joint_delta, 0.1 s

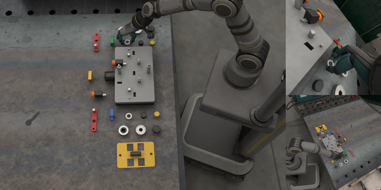R joints 3 28 -1 103 48 22 -68, 558 25 25, -1 0 -100, 92 39 -1, 19, tips 13 23 104, 20 55 105, 5 55 105. Torso joints 506. Base. Camera 216 764 1215, 14 -40 -91, -93 -36 1

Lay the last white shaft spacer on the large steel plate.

R513513516503517484477485t501515496i499493498m500493497 B500500500
